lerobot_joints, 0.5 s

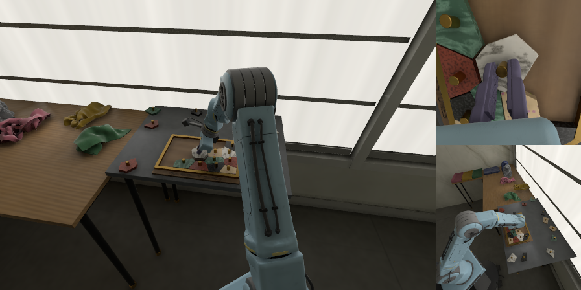R joints 16 39 0 93 20 56 60, 625 -81 886, 19 39 -90, 90 -43 1, 12. Torso joints 449. Base. Head -27 40. Camera 16 146 1446, 68 -35 -64, -45 -89 0
{"j1.pos": 16.4, "j2.pos": 39.1, "j3.pos": -0.1, "j4.pos": 93.5, "j5.pos": 19.6, "j6.pos": 56.4, "j7.pos": 60.3, "grip.pos": 17, "t1.pos": 448.7, "forward.pos": 0.0, "left.pos": 0.0, "turn_left.pos": 0.0, "pan.pos": -26.9, "tilt.pos": 40.0}

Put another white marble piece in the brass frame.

{"j1.pos": 16.7, "j2.pos": 39.1, "j3.pos": 0.3, "j4.pos": 95.4, "j5.pos": 20.8, "j6.pos": 54.5, "j7.pos": 59.5, "grip.pos": 11, "t1.pos": 448.8, "forward.pos": 0.0, "left.pos": 0.0, "turn_left.pos": 0.0, "pan.pos": -26.9, "tilt.pos": 40.0}
